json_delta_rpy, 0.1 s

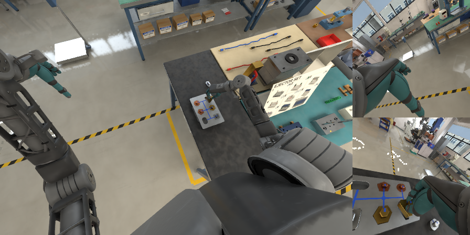R 377 -459 96, 2 5 -100, 78 63 4, 8, tips 15 34 124, 24 57 125, 6 58 126, -10 43 55. L 642 154 478, 0 0 -100, -100 0 0, 96, tips 15 12 123, 21 -106 124, 4 -106 125, -13 -107 122. Base. Camera 202 -30 835, 25 -18 -95, -59 -81 0

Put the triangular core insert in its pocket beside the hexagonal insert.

{"right": {"position": {"x": 3.4, "y": -0.7, "z": -3.8}, "grip": 0.00}}
